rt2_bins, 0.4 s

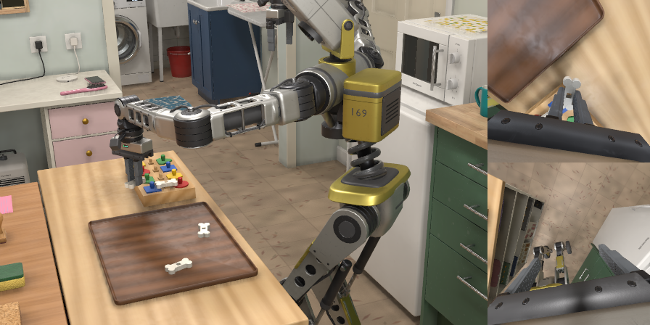R 378 -278 346, 0 0 -100, 0 -100 0, 110. L 457 408 87, 0 0 -100, 100 -1 0, 17. Base. Camera -745 1698 800, 51 -78 -36, -84 -54 -3

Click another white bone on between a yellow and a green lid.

0 128 128 128 128 128 128 0 139 51 123 130 128 35 254 128 128 128
